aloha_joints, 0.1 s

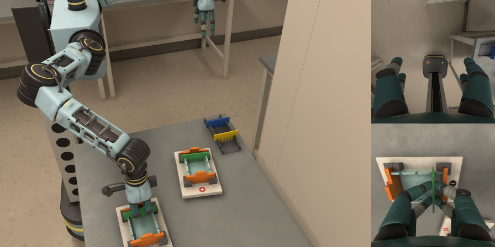R joints 59 124 -87 90 108 -67 -133, 170 -672 77, 0 0 -100, -11 99 0, 0, tips 19 -7 130, 19 8 131, -19 8 130, -19 -7 131. L joints 104 9 -82 60 -83 106 -38, 538 38 272, 0 0 -100, 0 -100 0, 112, tips 19 66 131, 19 -66 131, -19 -66 131, -19 66 131. Torso joints 651. Base. Camera 164 -1292 921, 17 74 -65, 98 -22 0
[1.812, 0.165, -1.433, 1.046, -1.449, 1.842, -0.657, 1.00, 0.019, 0.066, 0.131, 0.019, -0.066, 0.131, -0.019, -0.066, 0.131, -0.019, 0.066, 0.131, 1.029, 2.169, -1.524, 1.579, 1.888, -1.172, -2.325, 0.00, 0.019, -0.007, 0.130, 0.019, 0.008, 0.131, -0.019, 0.008, 0.130, -0.019, -0.007, 0.131, 0.651, 0.000, 0.000, 0.000]

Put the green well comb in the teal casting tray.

[1.812, 0.165, -1.433, 1.045, -1.449, 1.842, -0.657, 1.00, 0.019, 0.066, 0.131, 0.019, -0.066, 0.131, -0.019, -0.066, 0.131, -0.019, 0.066, 0.131, 1.029, 2.167, -1.528, 1.579, 1.888, -1.168, -2.325, 0.00, 0.019, 0.001, 0.126, 0.019, -0.007, 0.123, -0.019, -0.007, 0.123, -0.019, 0.008, 0.123, 0.651, 0.000, 0.000, 0.000]
